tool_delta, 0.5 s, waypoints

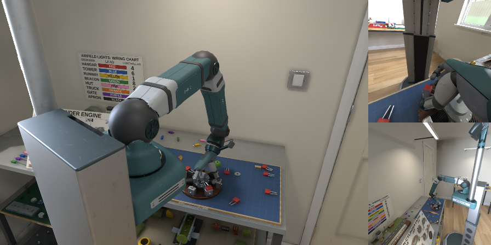R 91 726 831, 22 84 -49, -92 2 -38, 20, tips 17 22 107, 17 72 107, 6 43 74. Base. Camera 794, 0 47 89, 100 1 0

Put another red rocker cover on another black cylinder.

R508499488500500500501t500500500i500500500m500501499 B500500500
